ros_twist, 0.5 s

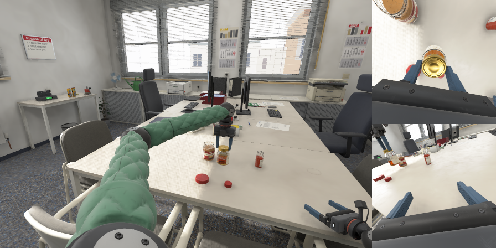R 871 425 43, 23 96 -18, 97 -23 0, 110. L 693 865 162, 0 0 -100, 64 -77 0, 58. Camera 101 94 615, 40 86 -32, 91 -42 -1

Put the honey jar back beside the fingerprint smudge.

right_twist: {linear: {x: 0.000, y: -0.001, z: 0.000}, angular: {x: 0.00, y: 0.00, z: 0.00}}
right_gripper: {position: 0.110}
left_twist: {linear: {x: -0.015, y: 0.034, z: -0.114}, angular: {x: 0.00, y: 0.01, z: 0.01}}
left_gripper: {position: 0.048}
